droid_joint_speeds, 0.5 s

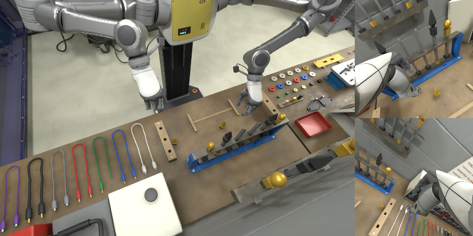R joints 95 99 -81 139 76 -67 68, 536 -330 1203, 0 0 -100, 100 -1 0, 20, tips 14 25 134, 16 77 135, 7 47 80, -11 43 71. L joints 86 56 -99 128 36 -58 110, 591 57 1007, -2 -21 -98, -99 11 0, 25, tips 14 -22 134, 16 -80 135, 7 -47 80, -11 -43 71. Torso joints 761. Base. Camera 879 -390 1727, -44 18 -88, 38 92 0

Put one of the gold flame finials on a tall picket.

[0.01, 0.00, -0.02, 0.00, -0.01, 0.00, 0.00, 0.81, 0.000, 0.000, 0.000, 0.000, 0.000, 0.000, 0.000, 0.000, 0.000, 0.000, 0.000, 0.000, -0.26, -0.28, -0.11, -0.20, -0.38, -0.04, 0.15, 0.76, 0.000, 0.000, 0.000, 0.000, 0.000, 0.000, 0.000, 0.000, 0.000, 0.000, 0.000, 0.000, 0.001, 0.000, 0.000, 0.000]
